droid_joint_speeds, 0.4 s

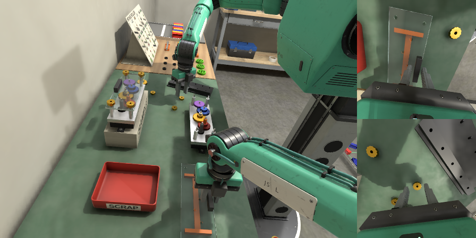R joints 81 45 -115 114 70 -65 -57, 468 -202 41, 0 0 -100, -75 -67 0, 41. L joints 50 71 -85 125 59 -70 148, 383 339 33, 0 0 -100, -100 -1 0, 26. Torso joints 710. Base. Camera 519 657 552, -5 -79 -62, -99 -2 10

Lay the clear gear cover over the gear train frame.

[0.00, 0.00, 0.00, 0.00, 0.00, 0.00, 0.00, 0.63, -0.02, -0.02, -0.01, -0.03, -0.02, 0.02, 0.00, 0.76, 0.000, 0.000, 0.000, 0.000]
